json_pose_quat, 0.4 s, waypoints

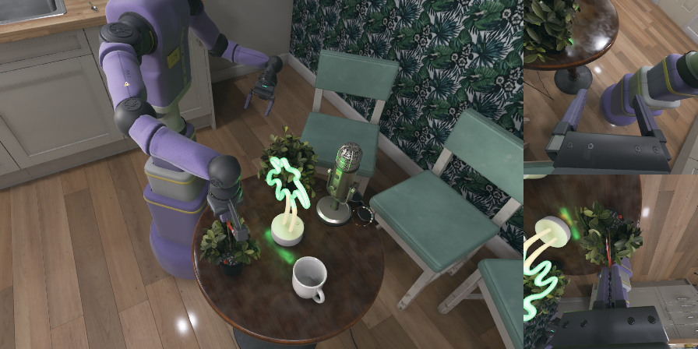R 383 -387 938, -9 9 -99, -67 -74 -1, 2. L 289 138 850, -10 -82 -57, -99 2 14, 68. Camera 591 -803 1591, -19 64 -74, 95 30 2
{"right": {"position": [0.383, -0.387, 0.938], "rotation": [0.027, -0.931, 0.359, 0.059], "gripper": 0.002}, "left": {"position": [0.289, 0.138, 0.850], "rotation": [0.374, 0.641, -0.610, 0.277], "gripper": 0.068}}

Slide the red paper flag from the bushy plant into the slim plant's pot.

{"right": {"position": [0.381, -0.386, 0.934], "rotation": [0.028, -0.931, 0.359, 0.059], "gripper": 0.000}, "left": {"rotation": [0.374, 0.641, -0.610, 0.278]}}
